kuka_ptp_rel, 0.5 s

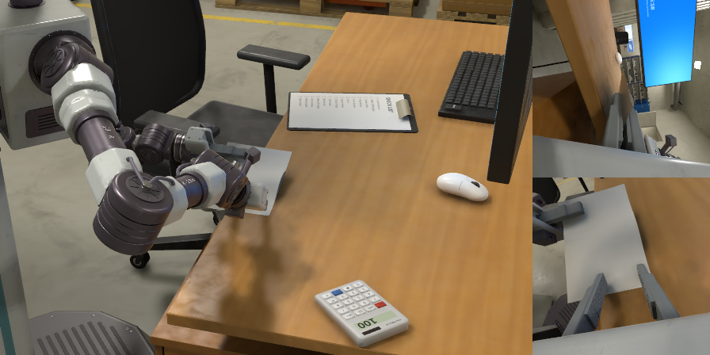R joints -45 75 22 134 -30 -7 -117, 382 -273 11, 54 55 -64, 71 -70 0, 50. L joints 24 20 -82 112 36 -21 83, 459 -132 34, 72 -69 0, -28 -30 91, 2. Torso joints 569. Camera -318 -1574 913, 43 76 -50, 87 -49 0

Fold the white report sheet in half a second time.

R: PTP_REL {A1 0.41, A2 0.41, A3 -0.05, A4 -1.12, A5 -0.01, A6 1.01, A7 0.00}
R: GRIP(50.5)
L: PTP_REL {A1 1.97, A2 -2.32, A3 -1.52, A4 2.75, A5 2.41, A6 -4.91, A7 -23.00}
L: GRIP(0.4)
